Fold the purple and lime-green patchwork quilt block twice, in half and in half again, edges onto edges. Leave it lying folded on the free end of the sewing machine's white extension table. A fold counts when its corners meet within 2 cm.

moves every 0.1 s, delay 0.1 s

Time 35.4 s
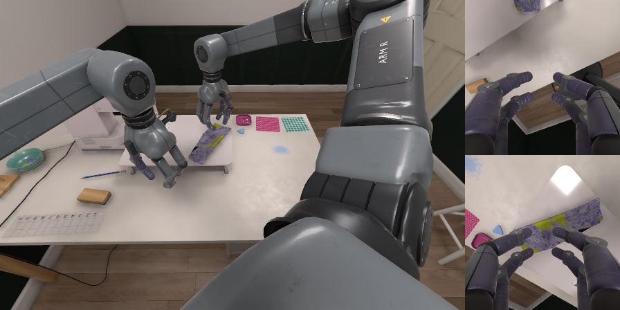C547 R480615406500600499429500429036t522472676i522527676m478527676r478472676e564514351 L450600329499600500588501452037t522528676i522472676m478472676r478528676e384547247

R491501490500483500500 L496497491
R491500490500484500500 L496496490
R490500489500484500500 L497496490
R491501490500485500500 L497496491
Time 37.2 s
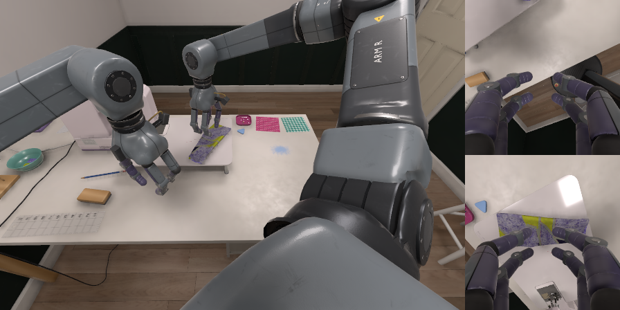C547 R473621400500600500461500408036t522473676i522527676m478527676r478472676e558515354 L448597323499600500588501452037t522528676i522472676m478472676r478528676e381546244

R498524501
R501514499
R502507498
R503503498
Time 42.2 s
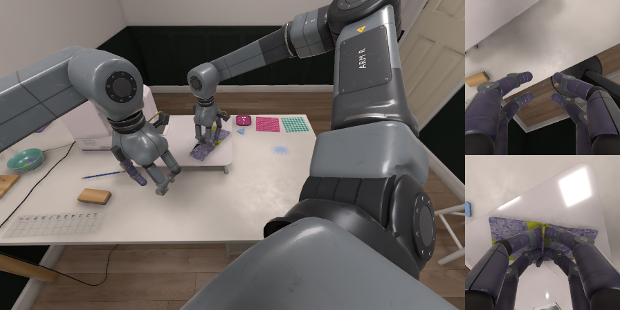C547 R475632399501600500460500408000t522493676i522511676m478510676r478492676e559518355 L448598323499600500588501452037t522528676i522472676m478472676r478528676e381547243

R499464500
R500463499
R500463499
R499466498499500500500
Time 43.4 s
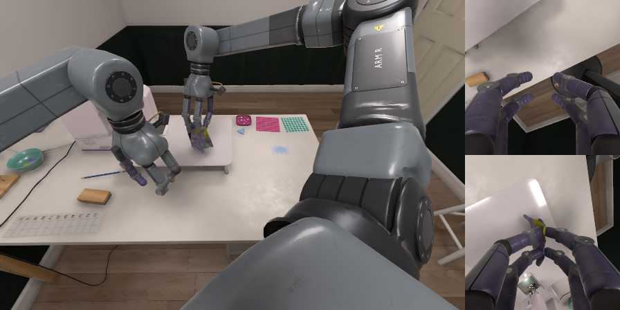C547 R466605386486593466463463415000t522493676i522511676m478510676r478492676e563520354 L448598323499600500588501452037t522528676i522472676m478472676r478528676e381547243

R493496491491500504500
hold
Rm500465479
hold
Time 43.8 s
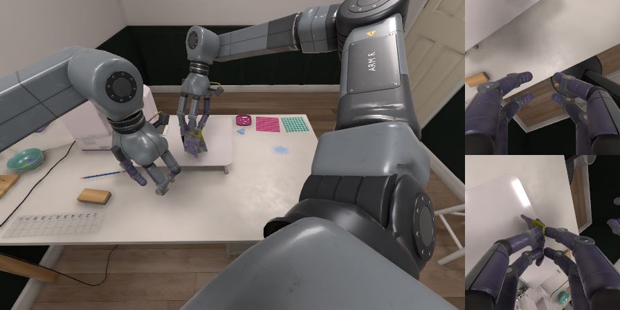C547 R463603383482588457465453419000t522493676i522511676m478510676r478492676e562521355 L448598323499600500588501452037t522528676i522472676m478472676r478528676e381547243

hold
hold
hold
hold
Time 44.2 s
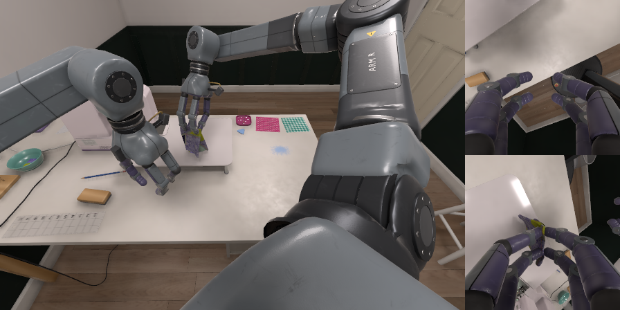C547 R463603383481588457465453419000t522493676i522511676m478510676r478492676e562521355 L448598323499600500588501452037t522528676i522472676m478472676r478528676e381547243

hold
hold
hold
hold
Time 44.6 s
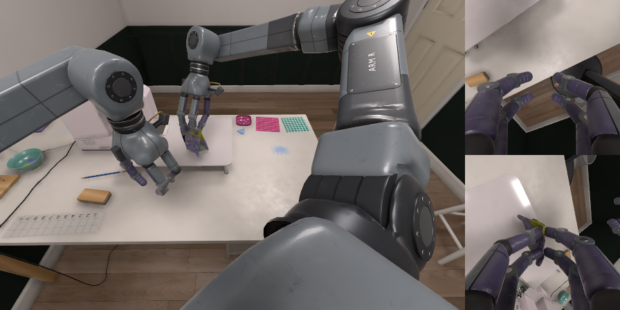C547 R463603383481588457465453419000t522493676i522511676m478510676r478492676e562521355 L448598323499600500588501452037t522528676i522472676m478472676r478528676e381547243

hold
hold
hold
hold
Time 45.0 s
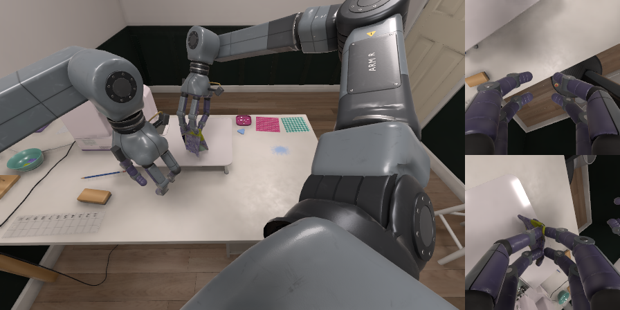C547 R463603383481588457465453419000t522493676i522511676m478510676r478492676e562521355 L448598323499600500588501452037t522528676i522472676m478472676r478528676e381547243

hold
hold
hold
hold
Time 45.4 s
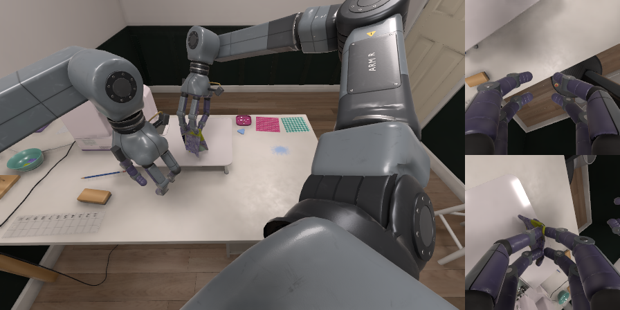C547 R463603383481588457465453419000t522493676i522511676m478510676r478492676e562521355 L448598323499600500588501452037t522528676i522472676m478472676r478528676e381547243

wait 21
R510511526
R521525553500500501500
R527540564
R527549562e466513511
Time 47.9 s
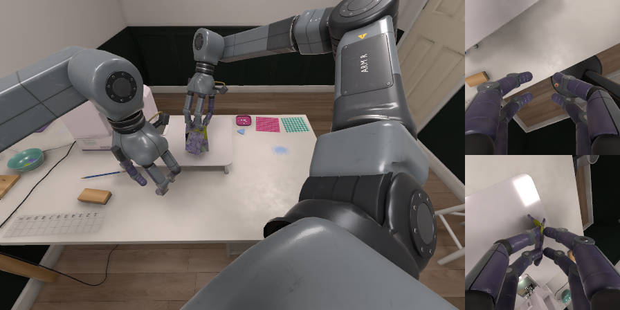C547 R469610398481588456465452419000t522493676i522511676m478510676r478492676e556526358 L448598323499600500588501452037t522528676i522472676m478472676r478528676e381547243

R521545549e465514510 L500500500
R514534534502500500500
R509524521
R506515513
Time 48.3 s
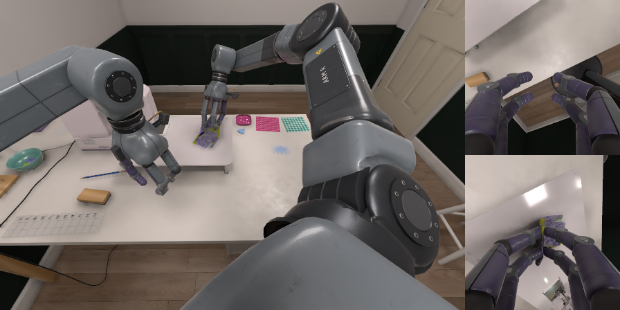C547 R478628417481588456465452420000t522493676i522511676m478510676r478492676e544533362 L449598323499600500588501452037t522528676i522472676m478472676r478528676e381546243

R504508508e492501501
R502504505e493497500
R500501502
hold
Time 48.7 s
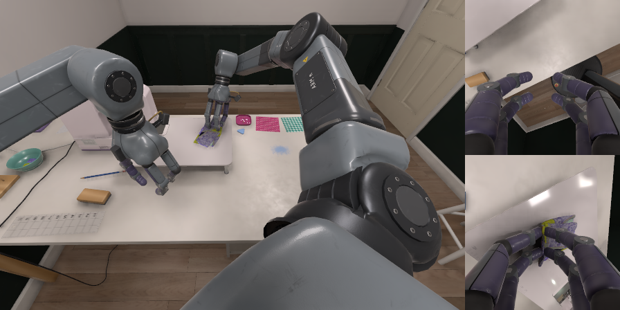C547 R479631420481588457465452419000t522493676i522511676m478510676r478492676e541534362 L449598323499600500588501452037t522528676i522472676m478472676r478528676e381547243

hold
hold
R500500500
hold
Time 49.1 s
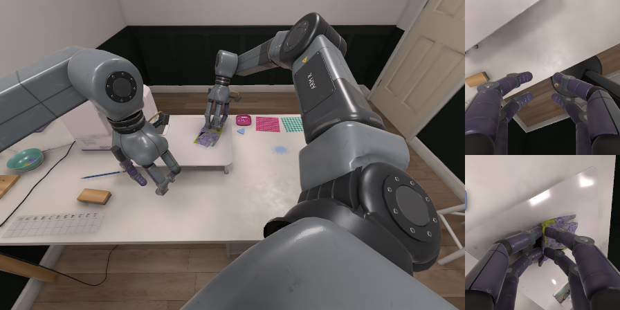C547 R479631420481588457465453419000t522493676i522511676m478510676r478492676e541534362 L449598323499600500588501452037t522528676i522472676m478472676r478528676e381547243

hold
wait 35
R500499498
R500498497500500499500i500465480m500465480r500533480
Rt500516491i500474486m500475486r500524486
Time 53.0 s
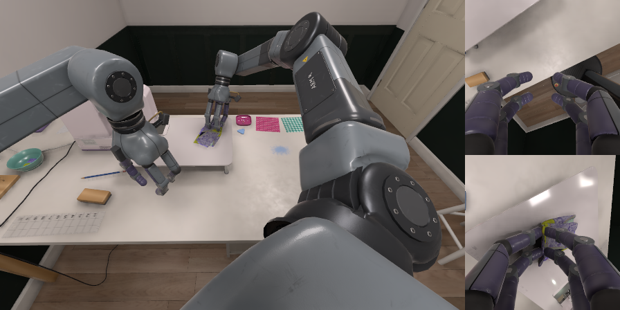C547 R479631420481588457465453419000t522493676i522511676m478510676r478492676e541533362 L449598323499600500588501452037t522528676i522472676m478472676r478528676e381547243

Rt500500497i500494495m500495495r500504496
Rt500488500i500508500m500509500r500489500
Rt500487500i500511500m500511500r500487500
Rt500488502i500512502m500512502r500486502
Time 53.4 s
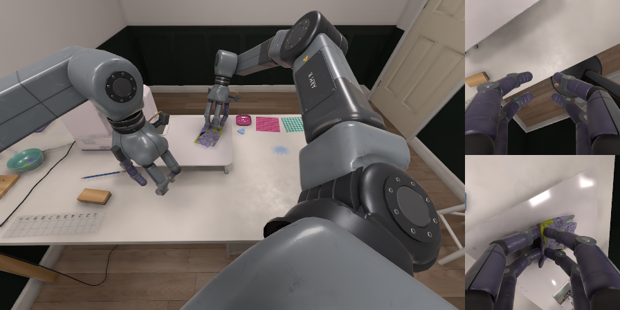C547 R479631420481588457465453419013t522483675i522516675m478516675r478485675e541533362 L449598323499600500588501452037t522528676i522472676m478472676r478528676e381547243

Rt500496501i500505501m500505501r500494501
Rm500501500
R500500501501500500500t500499500r500501500
R502499506506500498500
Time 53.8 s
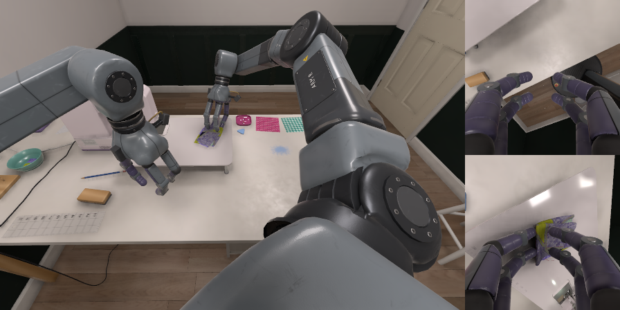C547 R479631420482588457465453419022t522480676i522521676m478521676r478478676e541533362 L449598323499600500588501452037t522528676i522472676m478472676r478528676e381547243

R505496510510500495500t500495500i500504500m500504500r500497500
R505487509512500494500t500495500
R503478506512500495500m500504500r500496500
R501470504509500497500t500492500i500509500m500509500r500491500
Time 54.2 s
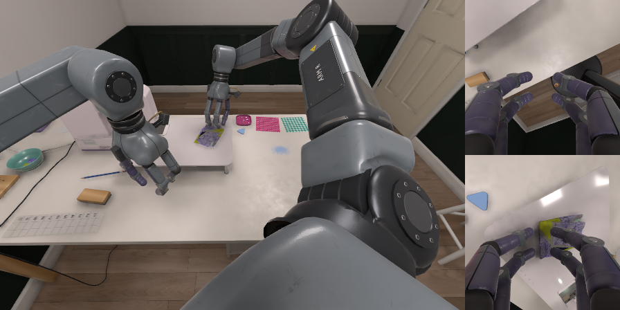C547 R481626424488596473462470412030t522475676i522524676m478524676r478476676e544524360 L449598323499600500588500452037t522528676i522472676m478472676r478528676e381547243

R501466502505500498500
R501465501502500498500i500506500
R500465502502500498500m500502500
R501465501502500498500
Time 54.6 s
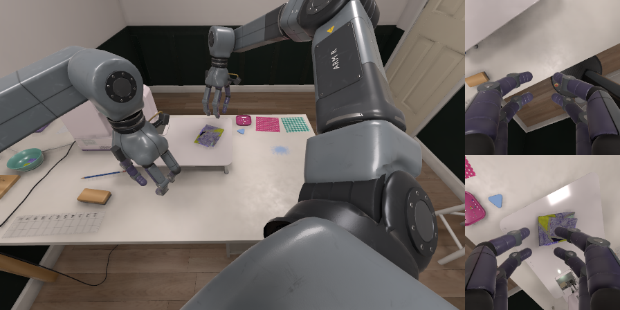C547 R481611426491597479461477411045t522468676i522532676m478532676r478468676e547515356 L449598323499600500588500452037t522528676i522472676m478472676r478528676e381547243

R500467500502500498500
R500480500
hold
R500501501500500500500
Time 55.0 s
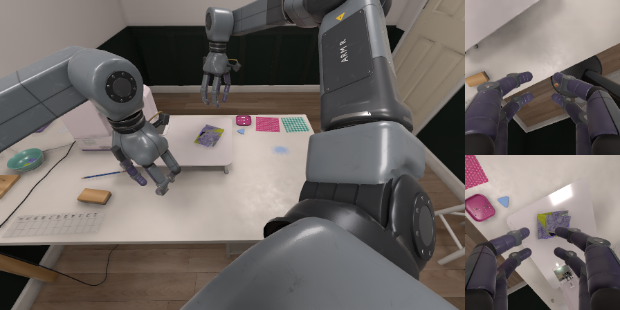C547 R481602426492598481460479411045t522468676i522532676m478532676r478468676e547512355 L449598323499600500588501452037t522528676i522472676m478472676r478528676e381547243

hold
hold
hold
hold
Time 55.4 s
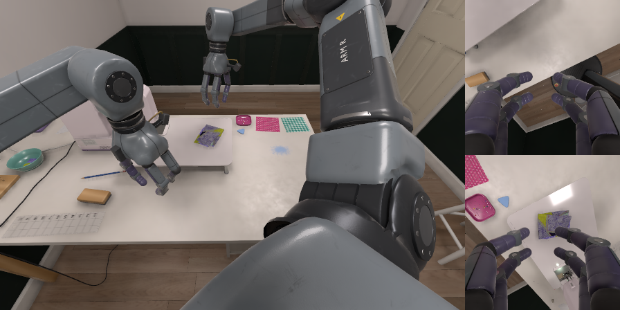C547 R481602426492598481460480410045t522468676i522532676m478532676r478468676e547511355 L448598323499600500588501452037t522528676i522472676m478472676r478528676e381547243

hold
hold
hold
hold
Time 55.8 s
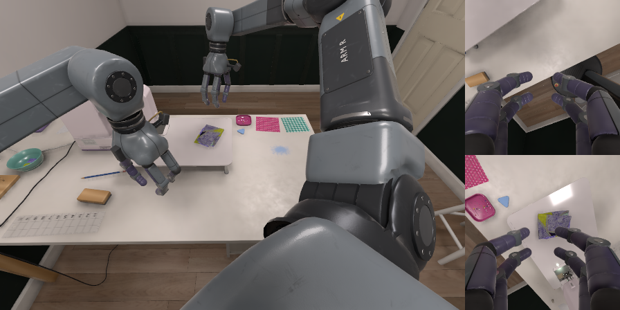C547 R481602426492598481460480410045t522468676i522532676m478532676r478468676e547511354 L449598323499600500588501452037t522528676i522472676m478472676r478528676e381547243

hold
hold
hold
hold
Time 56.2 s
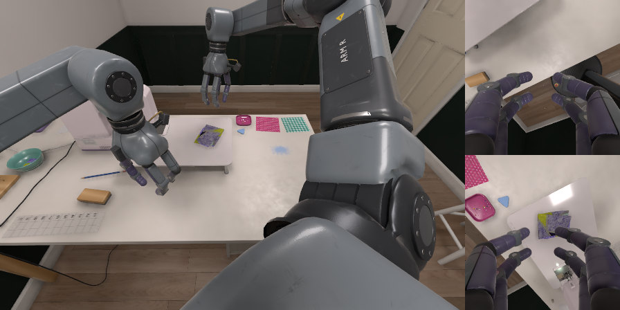C547 R481602426492598481460480410045t522468676i522532676m478532676r478468676e547511354 L449598323499600500588501452037t522528676i522472676m478472676r478528676e381547243

hold
hold
hold
hold
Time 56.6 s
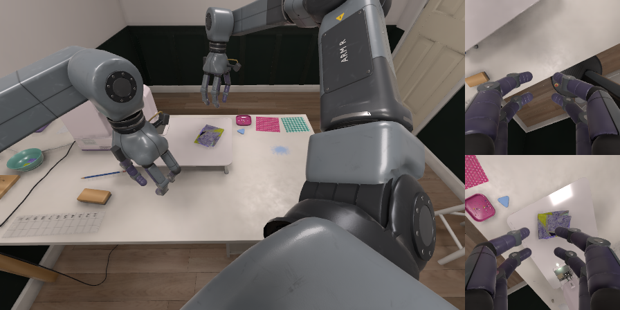C547 R481602426492598481460480410045t522468676i522532676m478532676r478468676e547511354 L449598323499600500588501452037t522528676i522472676m478472676r478528676e381547243

done
